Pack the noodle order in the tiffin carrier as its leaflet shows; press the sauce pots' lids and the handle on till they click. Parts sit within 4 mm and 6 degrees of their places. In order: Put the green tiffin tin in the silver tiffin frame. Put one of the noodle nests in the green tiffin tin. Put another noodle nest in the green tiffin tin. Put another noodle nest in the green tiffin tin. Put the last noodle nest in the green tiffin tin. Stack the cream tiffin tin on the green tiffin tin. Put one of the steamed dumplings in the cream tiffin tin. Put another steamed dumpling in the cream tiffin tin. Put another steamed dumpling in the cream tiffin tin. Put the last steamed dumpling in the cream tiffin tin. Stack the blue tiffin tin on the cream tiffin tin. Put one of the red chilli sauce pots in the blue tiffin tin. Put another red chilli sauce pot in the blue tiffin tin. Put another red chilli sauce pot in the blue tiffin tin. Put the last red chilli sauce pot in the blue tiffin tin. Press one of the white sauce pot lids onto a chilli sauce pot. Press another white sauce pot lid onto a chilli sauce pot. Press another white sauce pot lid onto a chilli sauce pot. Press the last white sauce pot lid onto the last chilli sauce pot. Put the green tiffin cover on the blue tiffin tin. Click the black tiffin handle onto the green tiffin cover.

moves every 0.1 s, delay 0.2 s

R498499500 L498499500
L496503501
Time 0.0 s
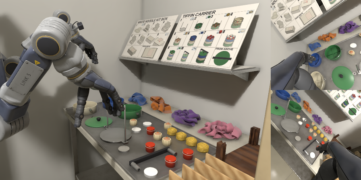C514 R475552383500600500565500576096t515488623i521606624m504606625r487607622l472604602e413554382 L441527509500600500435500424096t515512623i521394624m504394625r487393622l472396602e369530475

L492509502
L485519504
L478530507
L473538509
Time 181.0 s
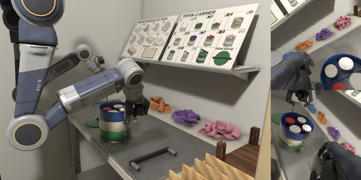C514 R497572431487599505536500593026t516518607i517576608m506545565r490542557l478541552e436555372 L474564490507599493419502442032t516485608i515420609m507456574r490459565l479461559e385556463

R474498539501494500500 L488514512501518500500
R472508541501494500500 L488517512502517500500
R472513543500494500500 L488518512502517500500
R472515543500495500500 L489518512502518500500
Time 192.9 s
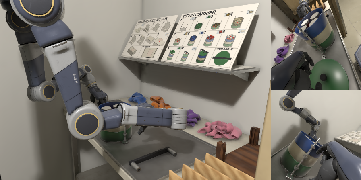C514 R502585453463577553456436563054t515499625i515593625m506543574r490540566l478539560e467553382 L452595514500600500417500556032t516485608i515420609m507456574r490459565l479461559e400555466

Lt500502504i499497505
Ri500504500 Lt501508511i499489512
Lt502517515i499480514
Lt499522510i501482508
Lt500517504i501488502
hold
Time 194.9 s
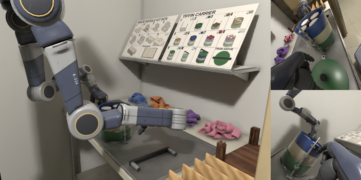C514 R502586453463577553456436563054t515499625i515595625m506543574r490540566l478539560e467553382 L452595514500600500417500556068t515509624i515396624m507456574r490459565l479461559e400555466

R511501481491501494500i499498500 L499502499i500510500
R512503477489501492500i499496501 L499502499i500513500
R511504476487500491500 Lt499497498i500512500
R509504475485500490500 L499502499t499490500i500505500
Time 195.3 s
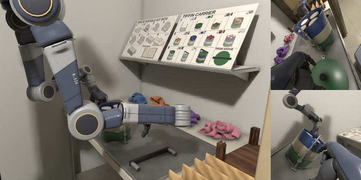C514 R506587446469583545453445569056t515499625i515597625m506543574r490540566l478539560e468553381 L452596514500600499417500556044t515496625i515416625m507456574r490459565l479461559e400556465

R509504475485501490500 Lt500488500i500502500
R509504475485501490500 L500502500t500489500i500501500
R509505476485500490500 L500502500t501500500i500504500
R508507479486500490500 L499502499t501497500i501508499m500500498r500500498l500499498
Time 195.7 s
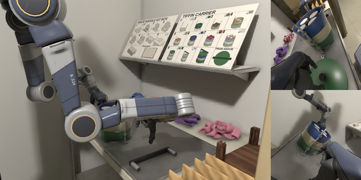C514 R511589434482595526447469579054t515499625i515595626m506543574r490540566l478539560e467554379 L452597514500600499417500556031t515486625i515425625m507456574r490459565l479461559e400556465

R505510485487501491500 L499502499t501500500i500501500m499500500r500500501l500499500
R502511491489501493500 Lt500494499i500502499m500500499r500501500l501500500
R500510496492500495500 L499501500t499497500i499496501m500500501r500500501l500500501
R500506499496500497500 L499502500i500497500
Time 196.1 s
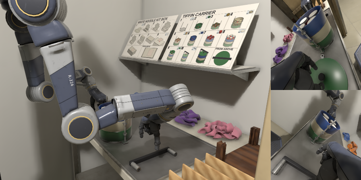C514 R515594425497600503445496584054t515499625i515595626m506543574r490540566l478539560e464554378 L452598514500600499417500556025t516483624i515429625m506457573r490460566l479461559e400556465

L499502499
R499500500 L499502499i500499500
hold
L500505499
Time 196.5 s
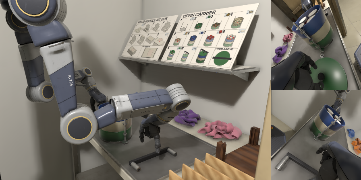C514 R516596425500600500445500584054t515499625i515595626m506543574r490540566l478539560e464554378 L452599514500600499417500556024t515481625i515426625m506457574r490459566l478461559e399556465

L500510499
L499512500
L499511500
L499507500
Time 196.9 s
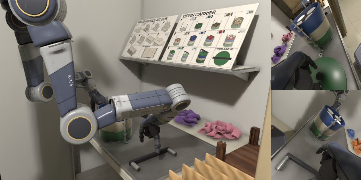C514 R515596425500600500445500584054t515499625i515595626m506543574r490540566l478539560e464554378 L452602514500600499417500556024t515481625i515426625m506457574r490459566l478461559e399556465

L499502499
hold
hold
Lt500499500i500501500
